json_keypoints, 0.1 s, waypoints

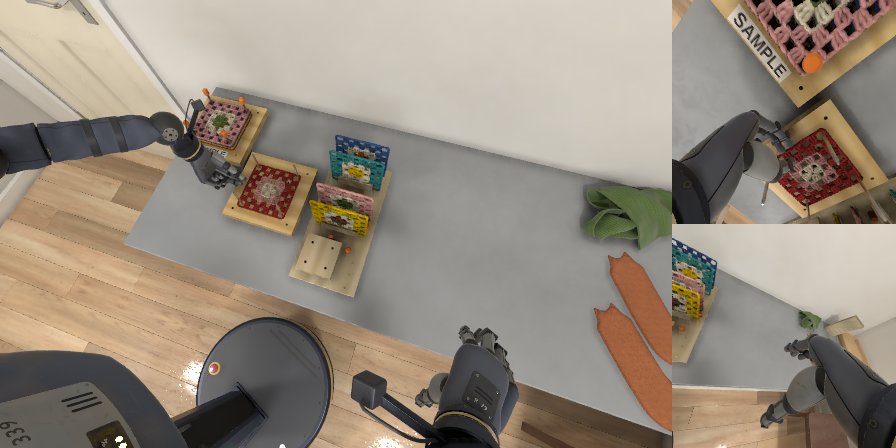R 431 -264 307, 0 0 -100, 100 0 0, 96, tips 15 -12 123, 21 106 124, 4 106 125, -13 107 122, -28 104 102. L 477 368 55, 32 -77 -55, 22 -50 84, 12, tips 15 -33 124, 24 -61 126, 6 -59 124, -10 -40 65, -22 -40 57. Base. Camera 368 -139 794, 23 27 -93, 67 -74 -5
{"right": {"points": [431.1, -264.2, 427.3, 373.1, -264.0, 307.3, 489.1, -264.1, 307.3], "thumb": [15.0, -11.9, 123.1], "index": [21.1, 105.6, 124.2], "middle": [4.0, 106.2, 125.3], "ring": [-12.5, 106.7, 121.6], "little": [-28.2, 104.3, 102.2]}, "left": {"points": [438.7, 460.2, 120.7, 480.7, 359.3, 68.5, 473.6, 375.7, 41.3], "thumb": [15.1, -32.7, 124.1], "index": [24.1, -61.4, 125.8], "middle": [6.5, -58.8, 123.9], "ring": [-9.8, -40.1, 64.9], "little": [-21.7, -39.6, 57.4]}, "base": [0.0, 0.0, 0.000]}

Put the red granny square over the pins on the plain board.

{"right": {"points": [431.6, -263.5, 427.4, 373.6, -263.5, 307.4, 489.6, -263.5, 307.3]}, "left": {"points": [438.9, 460.5, 121.1, 481.1, 358.7, 70.3, 473.4, 376.3, 40.9], "thumb": [15.3, -33.2, 124.1], "middle": [7.4, -65.5, 126.7], "ring": [-9.9, -39.9, 65.0], "little": [-21.8, -39.6, 59.1]}, "base": [0.6, 0.0, 0.000]}
